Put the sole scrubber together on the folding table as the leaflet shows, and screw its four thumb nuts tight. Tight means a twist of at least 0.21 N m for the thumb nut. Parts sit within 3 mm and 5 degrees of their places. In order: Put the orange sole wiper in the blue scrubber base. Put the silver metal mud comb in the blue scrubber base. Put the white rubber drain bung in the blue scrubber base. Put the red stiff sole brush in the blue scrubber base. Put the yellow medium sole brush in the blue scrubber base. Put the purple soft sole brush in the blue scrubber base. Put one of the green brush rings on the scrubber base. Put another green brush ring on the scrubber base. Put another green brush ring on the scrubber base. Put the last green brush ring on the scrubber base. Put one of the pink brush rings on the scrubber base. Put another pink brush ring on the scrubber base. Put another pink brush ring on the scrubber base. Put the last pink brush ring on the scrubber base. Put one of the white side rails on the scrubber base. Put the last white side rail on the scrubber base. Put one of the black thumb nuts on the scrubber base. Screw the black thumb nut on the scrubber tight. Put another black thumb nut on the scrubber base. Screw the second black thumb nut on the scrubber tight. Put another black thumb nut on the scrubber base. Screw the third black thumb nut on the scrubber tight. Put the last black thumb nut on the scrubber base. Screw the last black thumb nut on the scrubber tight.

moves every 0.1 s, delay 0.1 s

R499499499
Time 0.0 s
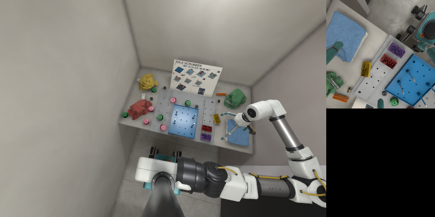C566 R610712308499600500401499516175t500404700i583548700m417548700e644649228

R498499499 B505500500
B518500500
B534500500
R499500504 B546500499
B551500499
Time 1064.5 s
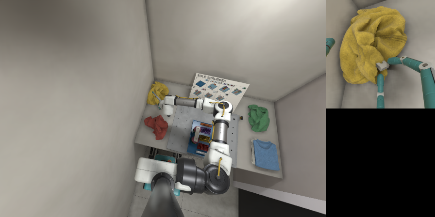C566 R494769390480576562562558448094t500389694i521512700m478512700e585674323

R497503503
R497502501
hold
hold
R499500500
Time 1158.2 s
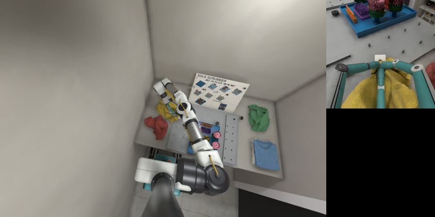C566 R530766352553562442415538464001t500491700i505503697m495504698e534682326

R499502498
hold
hold
hold
R500501497
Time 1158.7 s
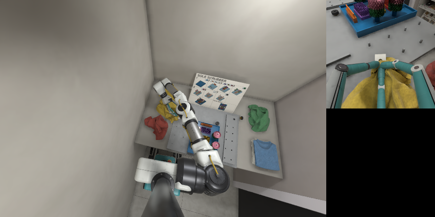C566 R530766352553562442415538464000t500491700i505503697m497504697e533682326

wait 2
R499502498
hold
R499503497
hold
R500503497
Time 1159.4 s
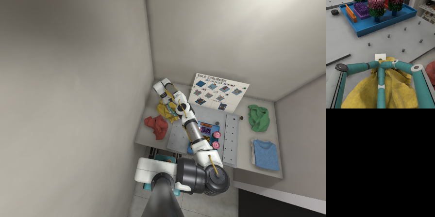C566 R530766352553562442415539464000t500491700i505502697m498503697e533683326

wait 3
R500501497
hold
R500499497
R501499497
R501498498
R500498498
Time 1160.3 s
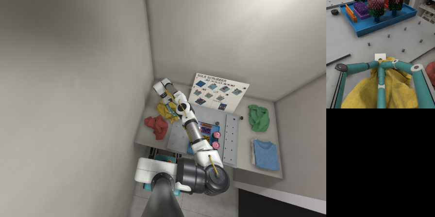C566 R530766352553562442415539464000t500490700i505502697m499503696e533683326

R500498498
R500498498
R500498498
hold
hold
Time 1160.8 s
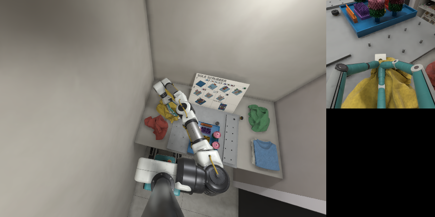C566 R530766352553562442415538464000t500491700i505502697m498504696e534682326

Rt500489499i513508502m492502503
hold
hold
hold
hold
Ri500500501
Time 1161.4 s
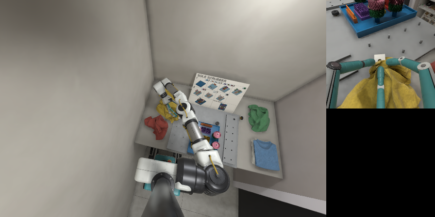C566 R530766352553562442415538464017t500480699i517510700m496503697e534682326

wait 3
R500498498502500502500
R500495497504500504500
R502491496507500507500
R503488496510500509500
R503486495512500511500
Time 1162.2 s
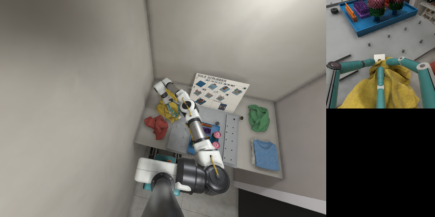C566 R531765351551566444414537465019t500480699i517510700m494504698e541678328

R502484494513501513500
R502486494514501514500
R503488494514501515500
R504491494515501514500
R504494493514500514500
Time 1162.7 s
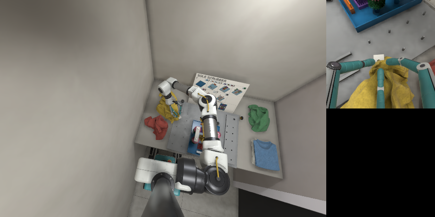C566 R531762350537584460408526471021t500480699i517510700m491505699e571665329

R504495493514500514500
R504497493514500514500
R504497493515501514500
R504498493515501514500
R504498493515500514500
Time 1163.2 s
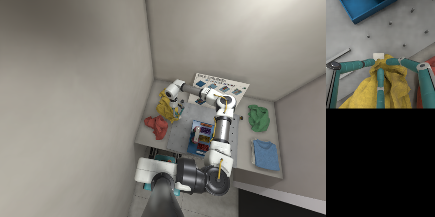C566 R532762349519596479404514476021t500480699i517510700m491505699e591660323

R504498493514500514500
R504498493514500515500
R505498493514500514500
R504498493514500513500
R503498494512500512500
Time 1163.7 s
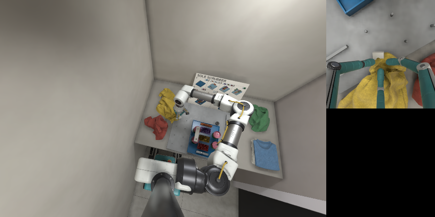C566 R532762349501600497403501477021t500480699i517510700m491506699e605659314

R502499495510500510500
R502499496509500508500
R501500496507500506500
R500499496505500505500
hold
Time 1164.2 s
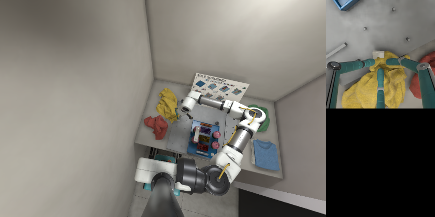C566 R532762348488599512403491476021t500480699i517510700m491505699e616660305

R499499499
hold
hold
Rt500487500i512507499m492504500
hold
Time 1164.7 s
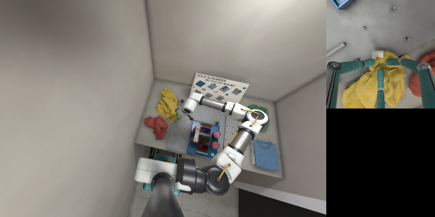C566 R532762348485598514404489476025t500477699i519511700m489506699e618661303

Ri510506500
hold
hold
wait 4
R501501499499499502500
R502502500498498504500
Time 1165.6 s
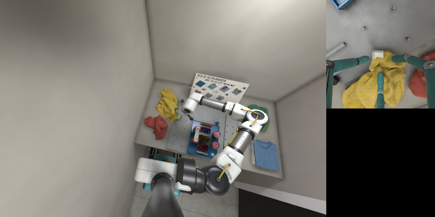C566 R532762348485598514404488476045t500467699i529517700m483510699e618661303

R505504500496498507500
R505506501494497509500
R506508501493496510500
R505509502494496509500
R504509502496497507500
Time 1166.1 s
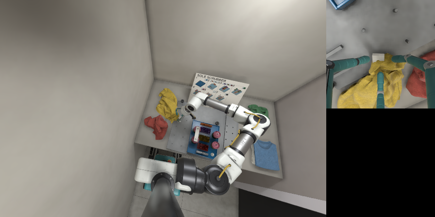C566 R534764348475597507406477473045t500467699i529517700m483510699e621664299

R502508501
R500507500499500502500
R499505499
R499503499
R499502499
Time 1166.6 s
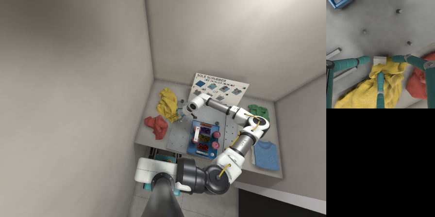C566 R534768348470595503408472473045t500467699i529517700m483510699e622668296

hold
hold
hold
hold
R499500499500500501500
R499501500499500502500
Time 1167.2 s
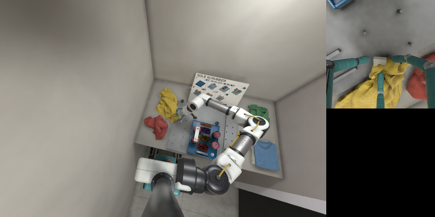C566 R534768348470595503408472473045t500467699i529517700m483510699e622668297

R500501500
R500501500499500502500
R500501500499500502500
R500501500499500502500
hold
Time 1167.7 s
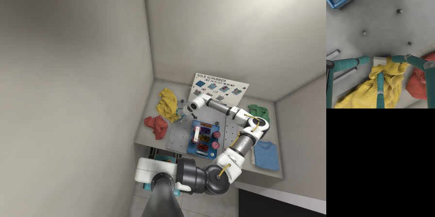C566 R534769348467594502409469473045t500467699i529517700m483510699e623669296

R499500499
hold
hold
hold
Rt500510501i490494501
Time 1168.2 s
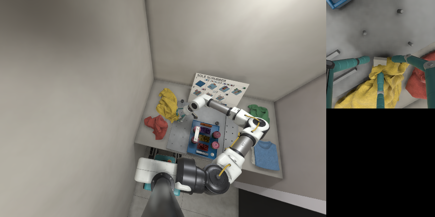C566 R534769348466594502409468473045t500467699i529517700m483510699e623669295

hold
Rt500510500i489494500
Rt500510499i491495499
Rt500513499
Rt500512499i494496499
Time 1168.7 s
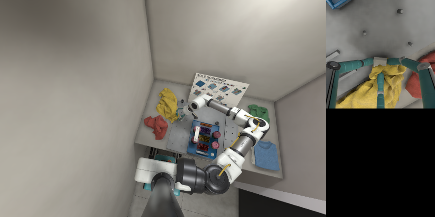C566 R534769348466594502409468473029t500478700i518512701m482511699e623669295

Rt500513498i491491497
Rt500516496i488486495
Rt500517494i488482494
Ri490480494
Ri490479494
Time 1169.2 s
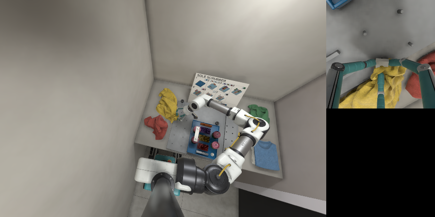C566 R534769348466594502409468473027t500483701i518514701m482511699e623669295

Ri490479494
hold
hold
hold
hold
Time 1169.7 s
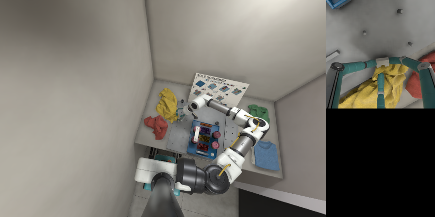C566 R534769348466594502409468473028t500485700i522512701m482511699e623669295

hold
hold
hold
hold
hold
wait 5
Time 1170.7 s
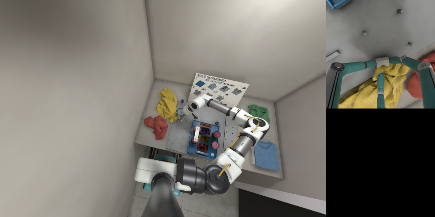C566 R534769348466594502409468474028t500485699i523512702m482511699e623669295

hold
Rt500499500m488506500
Rm487507501
Rm487507501
Rt500508498i488488495m487508500
Rt500516496i490491496m489506499
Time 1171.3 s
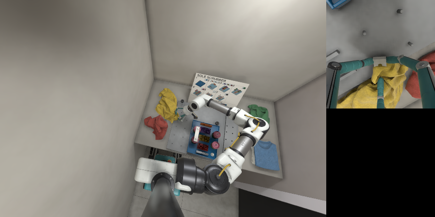C566 R534769348466594501409468473042t500477701i520507700m467519700e623669295

Rt500518495i491492497
Rt500519494i491492497
hold
hold
hold
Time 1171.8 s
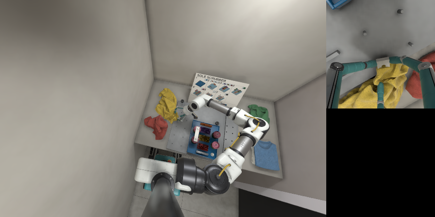C566 R534769348466594502409468474045t500486698i523513702m460523699e623669295

hold
hold
hold
hold
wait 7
Rt500498501m496503500
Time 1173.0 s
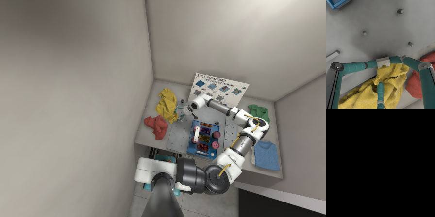C566 R534769348466594502409468474045t500487698i524513702m460523699e623669295

Rt500496502i489489496m483510499
Rt500495503i490491497m483510499
Rt500501502m486508500
Rt500508499i493495498m492505500
Rt500515496m494504501
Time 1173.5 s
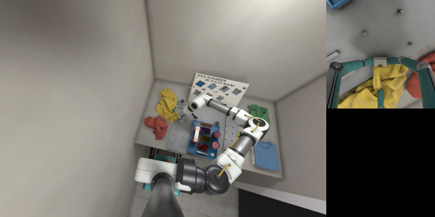C566 R534769348466594501409468473061t500478703i519509701m442534699e623669295

Rt500516495i493494498m495503501
Rt500515495i493493498
hold
hold
hold
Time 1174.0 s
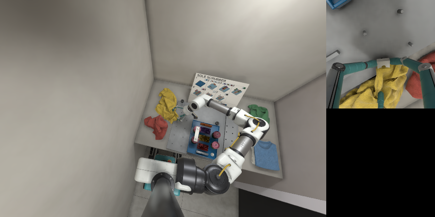C566 R534769348466594502409468473063t500487700i521515702m436537700e623669295

hold
hold
R499497499
R499494499
R499490499e502493499
R499488499
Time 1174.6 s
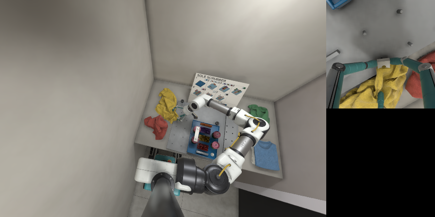C566 R534768348466594501409468473063t500487700i522515702m436537700e623669295

R499485499
R499484499501500501500
R499483499
R499483499502500502500
R497483500503500503500
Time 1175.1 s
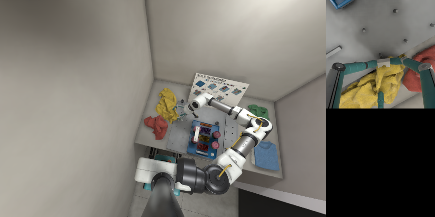C566 R534762348465594503410467473063t500487700i522515702m436537700e624666294

R497483501503500504500
R497483501504500504500
R498483501504500504500
R498483501504500504500
R498484501504500504500
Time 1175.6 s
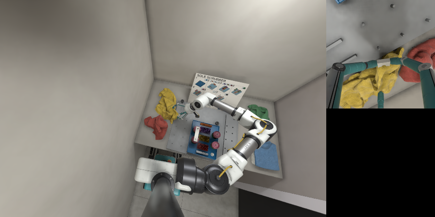C566 R533757349461592507411464472063t500487700i522515702m436537700e627665291

R498485501504500504500
R497486501503500504500
R497488501503500503500
R497490500502500503500
R497492500502500502500
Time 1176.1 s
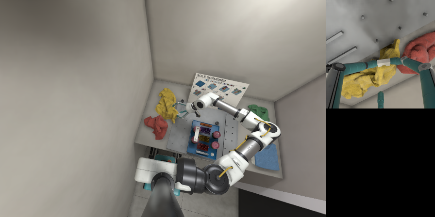C566 R532751350456589512413461470063t500487699i522515702m436537700e630664287

R497494499
R498495499501500501500
hold
hold
R499499499
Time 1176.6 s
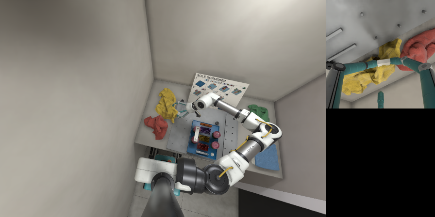C566 R532749351454588513414460469063t500487699i522515702m436537700e630664286

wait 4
R498501499501500499500
R497504499501500498500
R496507499501500497500
R495509499501500496500
R494511499502500495500
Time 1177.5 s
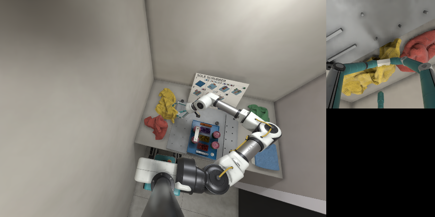C566 R532751351456589513413462469063t500487699i522515702m436537700e629664288

R494513499502501494500
R494514499502501493500
R493515499502501493500e491498513
R493515499502501493500
R493515499503501494500
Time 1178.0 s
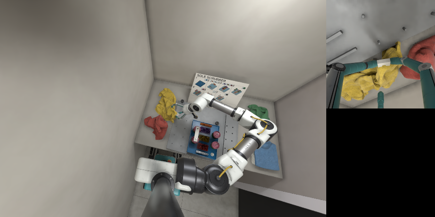C566 R530758351464592516410470469063t500487699i522515702m436537700e625664293

R494515499502501494500
R494515499502500494500
R494515499502500493500
R493515499502501493500
R494515498502501494500
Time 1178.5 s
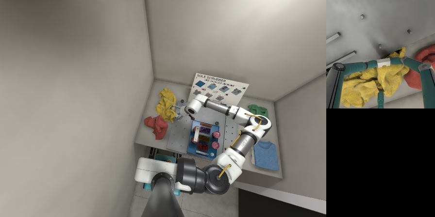C566 R529764351471594518408478469063t500487699i522515702m436537700e622665297

R496515497502501496500
R501512495
R504508494501500498500
R506504493e506498495
R506501493
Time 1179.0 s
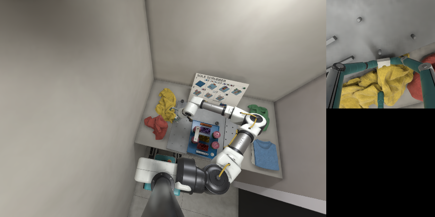C566 R529770350477595521406484469063t500488699i522515702m436537700e620667300

R505500494
R503499495
hold
R500499498
hold
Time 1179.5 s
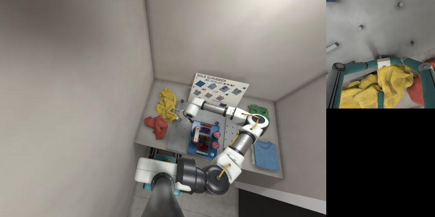C566 R531770348477595521406484469063t500488699i522515702m436537700e621666298

hold
hold
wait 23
R500499499
R501499499
R502499499
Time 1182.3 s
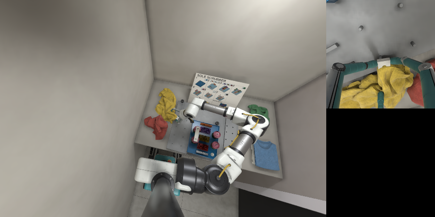C566 R532770348477595521406484469063t500488699i522515702m436537700e621666298

R503499499
R504499499
R505499498
R505499498
R504499498
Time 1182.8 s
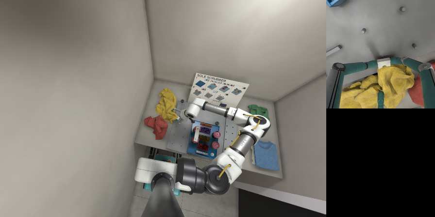C566 R533770348477595521406484469063t500488699i523516702m436537700e622666297

R503499498
R503500498
R502500498500500500500
hold
R499500499
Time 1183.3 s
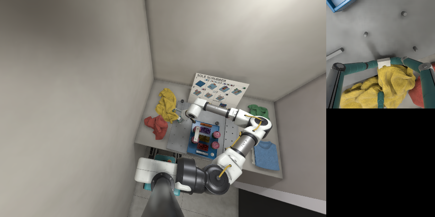C566 R535770347477595521406484469063t500488699i523516702m436537700e624666296

hold
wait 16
R499500500
R499501500
R499503500
R499503499
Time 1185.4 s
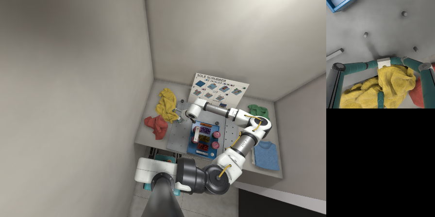C566 R535770347477595521406484469063t500488699i523516702m436537700e623666296

R499504499
R499504499
R499504499
R499503499
R499503499t500495501
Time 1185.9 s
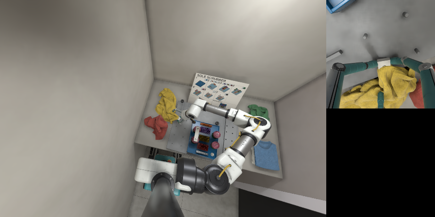C566 R535772348477595521406484469063t500488699i522516702m436537700e623667296

R499503500t500492500
R499503500t500491500
Ri493491498
R500502501t500502500i493493499
Rt500508500
